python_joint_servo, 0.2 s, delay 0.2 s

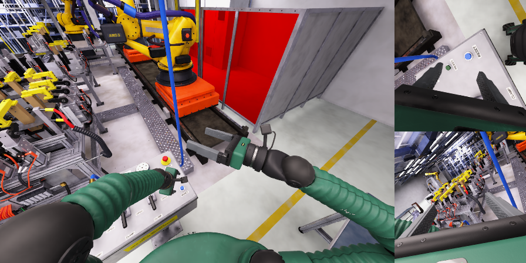R joints 99 77 136 141 125 -20 29, 399 -81 1438, 64 76 -7, 71 -63 -33, 110. L joints -24 13 -2 132 9 11 80, 444 39 1073, 36 -16 -92, -84 37 -40, 78. Torso joints 755. Camera 113 -18 1746, 71 -13 -69, -18 -98 0
right.servo_j([1.736, 1.351, 2.375, 2.453, 2.189, -0.357, 0.499])
right.gripper.move(0.110)
left.servo_j([-0.415, 0.232, -0.043, 2.312, 0.149, 0.192, 1.396])
left.gripper.move(0.078)
torso.move(0.755)

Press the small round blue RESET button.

right.servo_j([1.735, 1.352, 2.371, 2.450, 2.188, -0.358, 0.497])
left.servo_j([-0.424, 0.085, -0.077, 2.353, 0.118, 0.299, 1.403])
left.gripper.move(0.110)
